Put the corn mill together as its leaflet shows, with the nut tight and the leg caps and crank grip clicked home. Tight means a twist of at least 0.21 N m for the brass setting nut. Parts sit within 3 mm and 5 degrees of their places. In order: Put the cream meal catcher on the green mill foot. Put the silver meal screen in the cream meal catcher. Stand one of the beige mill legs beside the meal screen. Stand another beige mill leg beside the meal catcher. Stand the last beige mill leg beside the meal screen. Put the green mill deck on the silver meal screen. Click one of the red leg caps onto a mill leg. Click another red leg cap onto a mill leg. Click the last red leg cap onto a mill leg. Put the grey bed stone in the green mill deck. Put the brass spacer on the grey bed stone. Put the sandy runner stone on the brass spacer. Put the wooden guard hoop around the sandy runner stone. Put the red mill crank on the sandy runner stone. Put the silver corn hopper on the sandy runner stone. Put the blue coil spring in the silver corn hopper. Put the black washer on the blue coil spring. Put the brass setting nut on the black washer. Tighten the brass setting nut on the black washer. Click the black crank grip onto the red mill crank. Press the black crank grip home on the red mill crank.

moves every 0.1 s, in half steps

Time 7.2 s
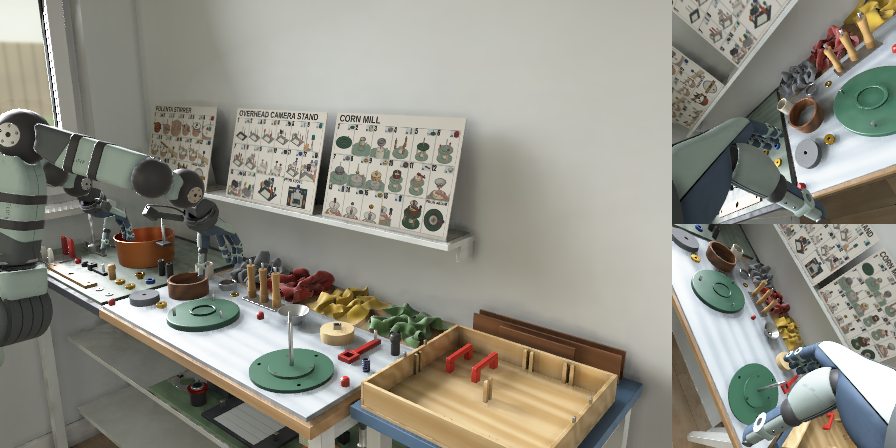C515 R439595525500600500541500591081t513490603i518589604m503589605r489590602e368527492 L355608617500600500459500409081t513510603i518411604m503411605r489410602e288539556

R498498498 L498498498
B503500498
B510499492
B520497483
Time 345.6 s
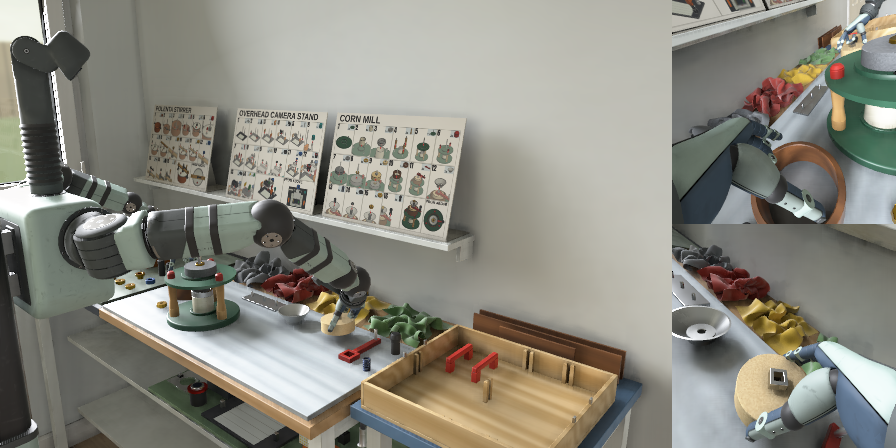C515 R501653586460589521546500589081t511494604i519588605m505585606r492534550e467571513 L386644667515586451404501472060t512510603i513411604m505463562r492466555e302569651

R498494498
hold
hold
Rr500501499
hold
R496494499
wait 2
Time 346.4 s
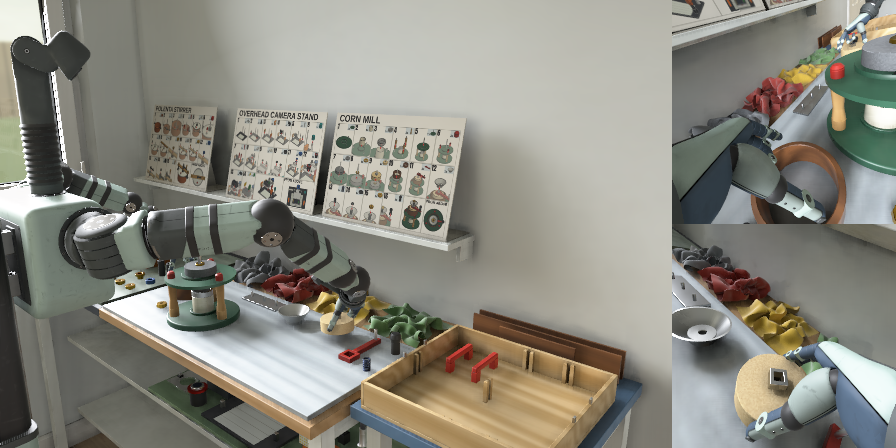C515 R500653586460589521546500589081t511494604i519588605m505585606r492536547e467570513 L387644668515586451404501472060t512510603i513411604m505463562r492466555e302569651

hold
R498484498
R494470499
R492450499
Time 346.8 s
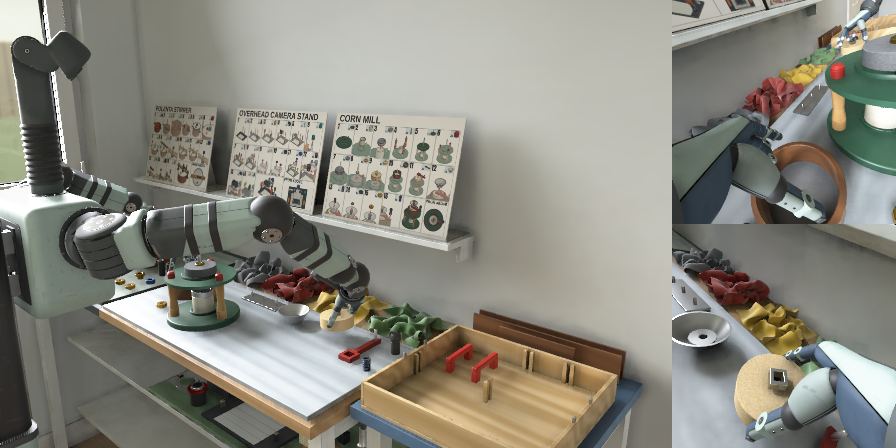C515 R500650586460589521546500589081t511494604i519588605m505585606r492536547e466568512 L387644668515586451404500472060t512510603i513411604m505463562r492466555e302569651

R490438500
R484422503
R475412506
R460416513500502500500
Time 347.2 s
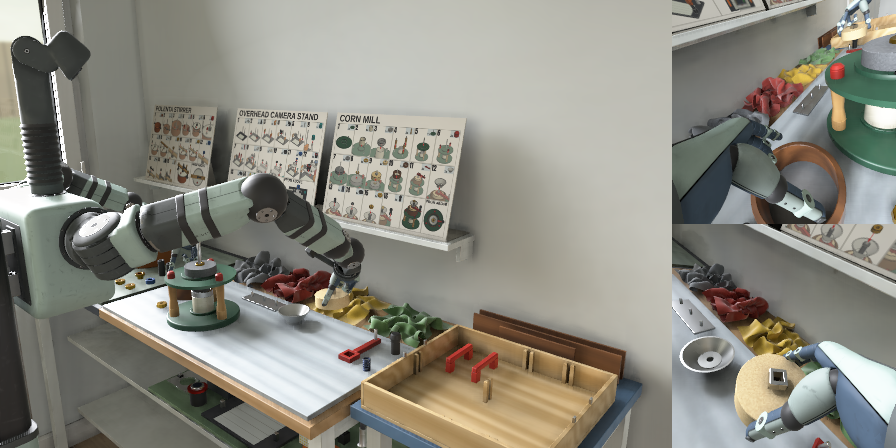C515 R496634587460589521546500589080t511494604i519588605m505585606r492536547e464557509 L387644667515586451404501472060t512510603i513411604m505463562r492466555e302569651

R444424519500504500500
R436438521500504500500
R433444523500504500500
R431446523500504500500e481462493
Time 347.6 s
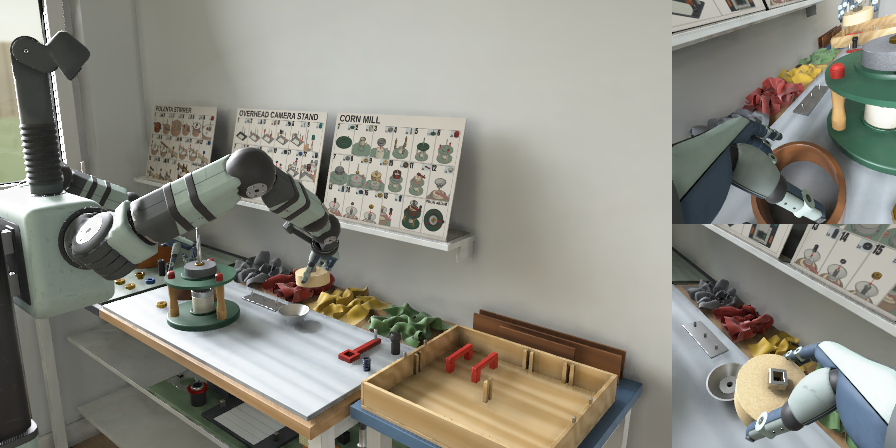C515 R483622592461589522549500587080t511494604i519588605m505585606r492536547e460545506 L386644668515586451404501472060t512510603i513411604m505463562r492466555e302569651

R427444524500504500500
R429444522500504500500
R428442520500504500500
R428442520500504502500
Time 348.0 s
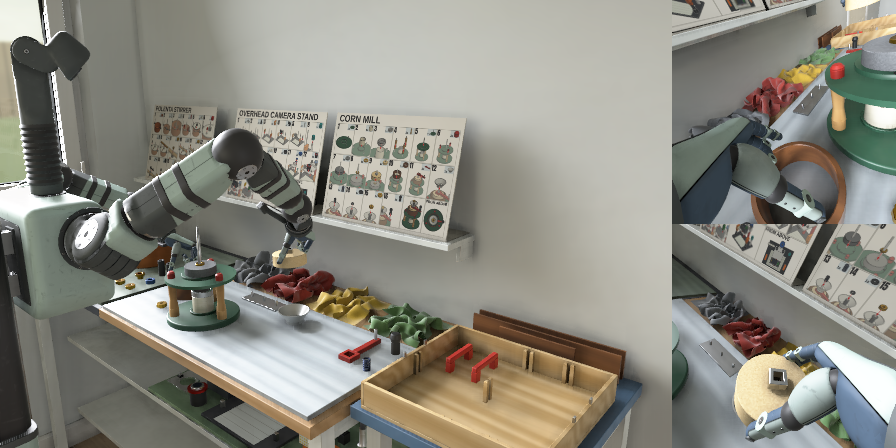C515 R469611597462589523552500585080t511494604i519588605m505585606r492536547e454537504 L386644668515586451404501472060t512510603i513411604m505463562r492466555e302569651

R429442522500504502500
R429442526500504500500
R429442526500504500500
R429444526500504500500
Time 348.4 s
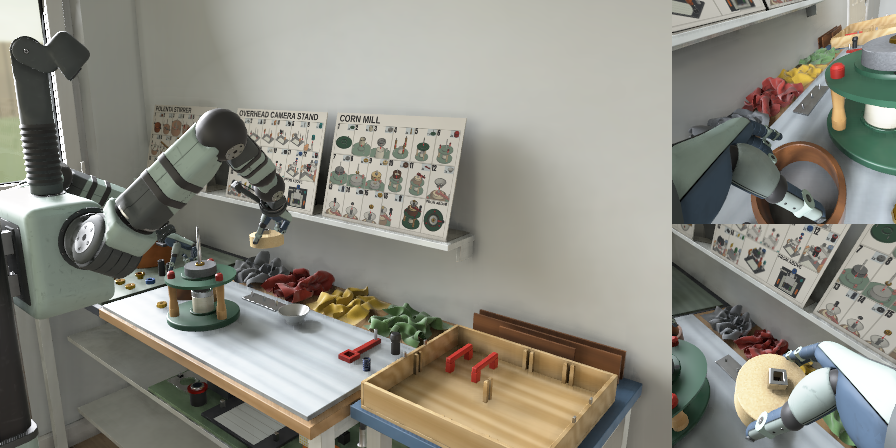C515 R454600603462589524555500584080t511494604i519588605m505585606r492536547e448528505 L386644668515586451404501472060t512510603i513411604m505463562r492466555e302569651

R429448524502504500500t503537500i499477504
R427452524502504500500
R423456525500504500500
R421464527500504500500
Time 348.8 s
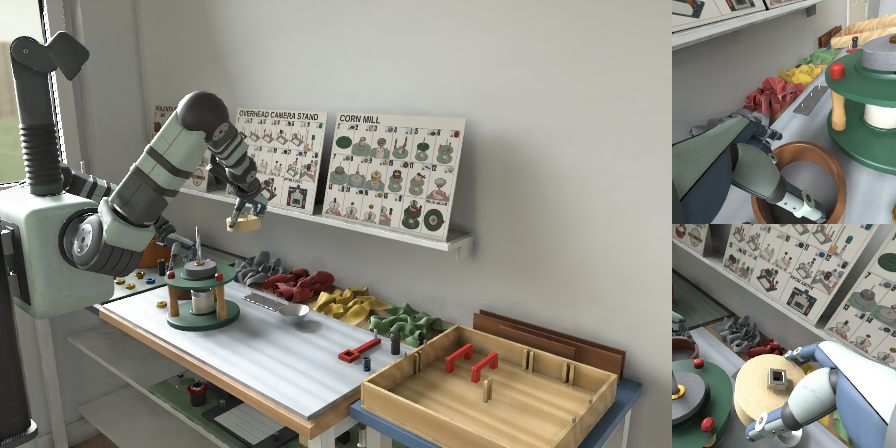C515 R439591609463589526557500582080t511493604i520588605m505585606r492536547e439521509 L386644668515586451404501472060t512510603i513411604m505463562r492466555e302569651

R418474530500504500500
R416484532500504500500
R414490534500504500500
R414496534
